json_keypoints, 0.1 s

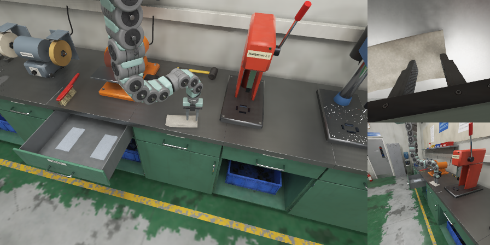R 429 -22 886, -1 0 -100, 69 -73 -1, 44. Base. Camera -257 -671 1876, 46 49 -74, 73 -69 0
{"arm": {"points": [430.2, -21.8, 1006.2, 407.0, 1.5, 886.5, 450.8, -44.8, 886.0]}, "base": [0.0, 0.0, 0.000]}

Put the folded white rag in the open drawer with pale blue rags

{"arm": {"points": [433.1, -22.3, 989.2, 413.2, -2.0, 869.4, 451.5, -42.5, 869.1]}}
